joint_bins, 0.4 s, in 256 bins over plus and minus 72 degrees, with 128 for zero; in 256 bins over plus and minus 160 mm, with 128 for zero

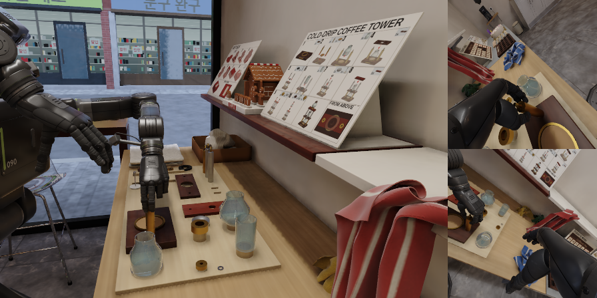R joints 112 70 -64 133 -88 94 -127, 361 -243 1095, 0 1 -100, 99 17 0, 96, tips 15 -12 123, 21 106 124, 4 106 125, -13 107 122, -28 104 102. L joints 98 32 -96 107 91 -48 -1, 434 -14 901, 0 1 -100, -24 97 1, 18, tips 15 -30 124, 24 -62 126, 6 -63 125, -9 -41 57, -21 -41 52. Torso joints 235. Base. Camera 642 -770 1281, 0 96 -27, 100 1 2

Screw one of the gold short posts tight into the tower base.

128 128 128 128 128 128 128 255 128 128 128 128 128 128 128 128 128 128 128 128 128 128 128 108 112 157 95 159 80 36 8 128 128 128 128 128 128 128 128 128 127 127 128 128 127 127 128 128 128 128
